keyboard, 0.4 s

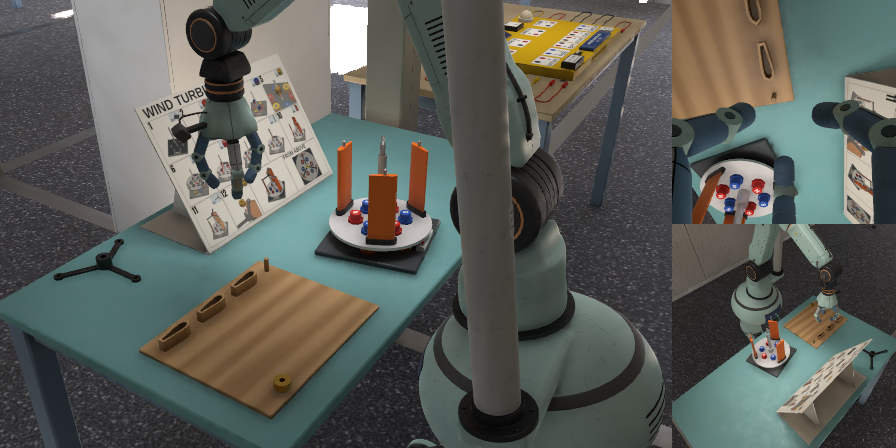R -172 513 1023, 0 100 0, -29 0 96, 50, tips 0 -33 147, 29 16 147, -28 16 147. Base. Camera 713, 0 50 86, 100 0 0

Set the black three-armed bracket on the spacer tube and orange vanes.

> a75 f34 w8 q7
